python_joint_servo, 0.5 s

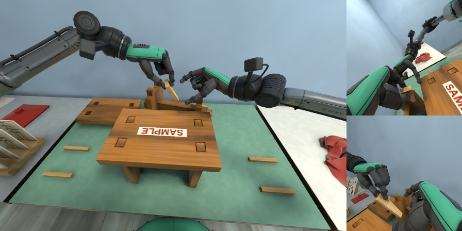R joints 91 69 -90 125 -111 13 -109, 475 -42 1106, 4 83 -56, 93 17 32, 49, tips 15 3 125, 15 90 126, 7 43 73, -10 40 63, -21 39 58. L joints 86 48 -66 100 124 -59 -39, 464 19 1135, -2 -41 -91, -8 91 -41, 0, tips 15 -37 124, 16 -58 125, 7 -45 63, -10 -43 56, -22 -42 51. Torso joints 273. Base. Head 0 39. Camera 126 0 1331, 71 0 -70, 0 -100 0
right.servo_j([1.595, 1.213, -1.571, 2.190, -1.938, 0.226, -1.906])
right.gripper.move(0.049)
right.move_thumb(0.015, 0.003, 0.125)
right.move_index(0.015, 0.090, 0.126)
right.move_middle(0.007, 0.043, 0.073)
right.move_ring(-0.010, 0.040, 0.063)
right.move_little(-0.021, 0.039, 0.058)
left.servo_j([1.499, 0.829, -1.147, 1.748, 2.173, -1.028, -0.674])
left.gripper.move(0.000)
left.move_thumb(0.015, -0.037, 0.124)
left.move_index(0.016, -0.058, 0.125)
left.move_middle(0.007, -0.045, 0.063)
left.move_ring(-0.010, -0.043, 0.056)
left.move_little(-0.022, -0.042, 0.051)
torso.move(0.273)
base.move(0.000, 0.000, 0.000)
head.move(0.000, 0.682)

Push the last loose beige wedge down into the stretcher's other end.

right.servo_j([1.618, 1.228, -1.582, 2.195, -1.888, 0.235, -1.950])
right.gripper.move(0.051)
right.move_thumb(0.015, 0.002, 0.125)
right.move_index(0.015, 0.092, 0.126)
right.move_middle(0.006, 0.044, 0.074)
right.move_ring(-0.010, 0.040, 0.066)
right.move_little(-0.021, 0.039, 0.059)
left.servo_j([1.499, 0.834, -1.147, 1.744, 2.170, -1.026, -0.668])
left.move_thumb(0.018, -0.064, 0.111)
left.move_index(0.021, -0.032, 0.112)
left.move_little(-0.021, -0.041, 0.051)
